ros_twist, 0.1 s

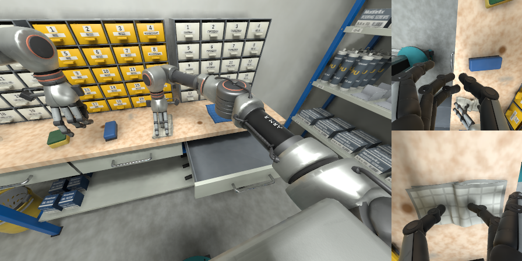R 701 -56 878, 0 0 -100, -98 20 0, 43, tips 0 -32 145, 23 99 132, 0 29 146, -23 101 131. L 620 224 1012, 0 1 -100, 99 -11 0, 7, tips 0 13 145, 23 -51 147, 0 -11 147, -23 2 139. Base. Camera 128 -29 1304, 70 -26 -66, -35 -94 0

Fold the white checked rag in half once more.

right_twist: {linear: {x: 0.000, y: 0.000, z: 0.000}, angular: {x: 0.00, y: 0.00, z: 0.00}}
right_gripper: {position: 0.035}
right_thumb: {thumb_x: 0.000, thumb_y: 0.012, thumb_z: 0.000}
right_index: {index_x: 0.000, index_y: 0.000, index_z: 0.000}
right_middle: {middle_x: 0.000, middle_y: -0.014, middle_z: -0.003}
right_ring: {ring_x: 0.000, ring_y: 0.000, ring_z: 0.000}
left_twist: {linear: {x: 0.000, y: 0.000, z: 0.000}, angular: {x: 0.00, y: 0.00, z: 0.00}}
left_gripper: {position: 0.007}
left_thumb: {thumb_x: 0.000, thumb_y: 0.000, thumb_z: 0.000}
left_index: {index_x: 0.000, index_y: 0.000, index_z: 0.000}
left_middle: {middle_x: 0.000, middle_y: 0.000, middle_z: 0.000}
left_ring: {ring_x: 0.000, ring_y: 0.000, ring_z: 0.000}
cmd_vel: {linear: {x: 0.000, y: 0.000}, angular: {z: 0.00}}
